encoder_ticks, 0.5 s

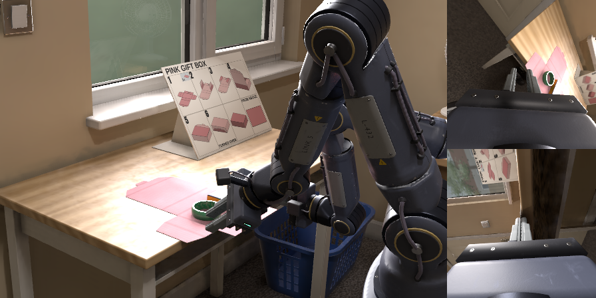R joints -29 86 -36 115 21 -94 110, 559 -159 2, 100 1 0, 0 0 -100, 1. L joints 14 17 12 139 26 -29 6, 455 225 103, 75 -1 -66, 49 -66 57, 22. Torso joints 427. Base. Camera -176 1061 609, 56 -76 -32, -80 -60 3
1714,3030,1639,3353,2286,982,3304,1,2206,2241,2180,3628,2342,1717,2113,22,427,0,0,2048

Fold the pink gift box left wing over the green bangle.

1714,3029,1638,3354,2284,983,3305,0,2323,2434,2259,3647,2100,1431,2353,22,427,0,0,2048
